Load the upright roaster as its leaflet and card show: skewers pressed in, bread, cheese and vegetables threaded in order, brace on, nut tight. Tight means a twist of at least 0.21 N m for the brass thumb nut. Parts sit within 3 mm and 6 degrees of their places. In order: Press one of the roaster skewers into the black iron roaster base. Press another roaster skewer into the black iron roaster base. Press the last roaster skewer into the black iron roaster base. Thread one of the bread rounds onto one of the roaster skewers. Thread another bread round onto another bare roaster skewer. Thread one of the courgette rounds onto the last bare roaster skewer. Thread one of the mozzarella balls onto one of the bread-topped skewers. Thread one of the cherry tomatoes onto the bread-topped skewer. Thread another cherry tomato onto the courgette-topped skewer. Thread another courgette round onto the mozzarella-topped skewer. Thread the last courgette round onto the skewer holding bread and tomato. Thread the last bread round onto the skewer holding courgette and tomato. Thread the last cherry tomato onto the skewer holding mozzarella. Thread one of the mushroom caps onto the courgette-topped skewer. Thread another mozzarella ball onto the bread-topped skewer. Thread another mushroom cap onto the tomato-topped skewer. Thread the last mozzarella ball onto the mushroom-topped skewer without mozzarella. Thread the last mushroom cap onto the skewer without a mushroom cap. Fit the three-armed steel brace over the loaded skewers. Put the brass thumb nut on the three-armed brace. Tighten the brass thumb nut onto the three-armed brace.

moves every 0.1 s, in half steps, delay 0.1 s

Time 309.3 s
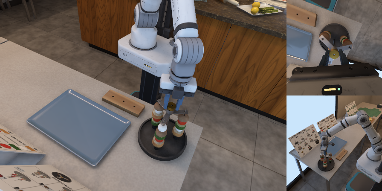C545 R533631366500600500600500492032e519525444

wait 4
R500502500500506500500
R500502500500516500500
R500502500500526500500
R502502500500536500500
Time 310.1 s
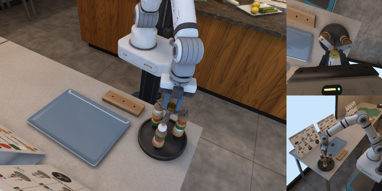C545 R533631365500600500599500485032e519525444

R500502500500548500500
R500502500500560500500
R500502500500574500500
R500500500500586500500
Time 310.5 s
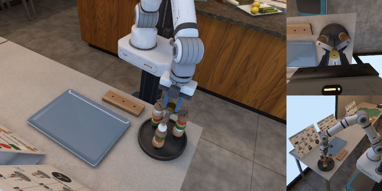C545 R533631365500600500583500444032e519525444

R500500500500596500500
R500500500500604500500
R500500500500608500500
R500500500500608500500
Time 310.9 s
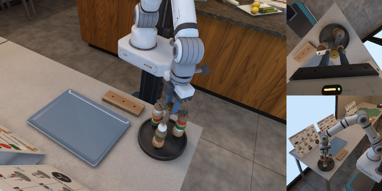C545 R533631365500600500535500406032e519525444

R500500502500608500500
R500500502500610500500
R500500502500610500500
R500500502500608500500
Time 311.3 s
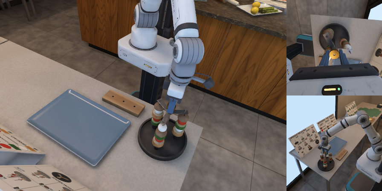C545 R533631365500600500451500413032e519525444

R500500502500608500500
R500500502500610500500
R500500502500610500500
R501502504500610500500
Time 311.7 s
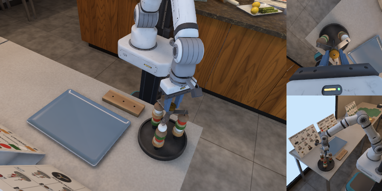C545 R533631365500600500404500472032e520525444

R502502502500608498500
R502500500500608498496
R502500500500610500506
R500500500500610500500
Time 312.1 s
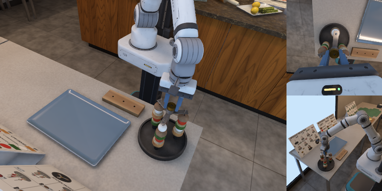C545 R533631365501600500408500538030e519525444

R500500500500610500500
R500500500500610500500
R500500500500610500500
R500500500500610500500
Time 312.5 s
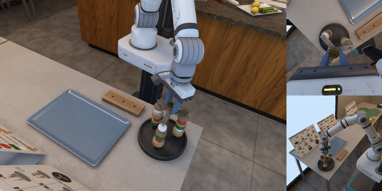C545 R533631365500600500469500595031e520525444

R500500500500612500506
R500500502500610500500
R500500502500602500500
R502500502500592500506
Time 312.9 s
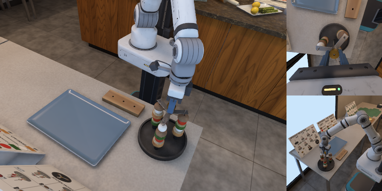C545 R533631365500600499543501590031e520525444

R500500502500580500500
R500500502500570500506
R502498502500558500500
R502498502500546500500
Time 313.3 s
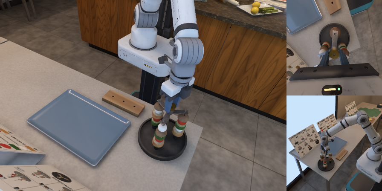C545 R533631365500600499581501558031e520525444

R502498502500532500500
R502498502500522500506
hold
R502498502500504500506
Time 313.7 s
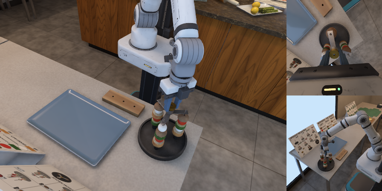C545 R533631365500600499590501543030e520525444

hold
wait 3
R502498502500498500514
R502498502500498500513
hold
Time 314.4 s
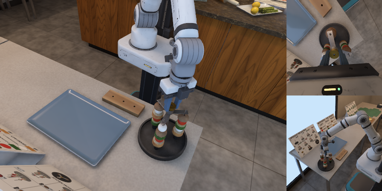C545 R533631365500600499591501542029e520525444

hold
hold
hold
R500500500500496500500
R500500500500490500500
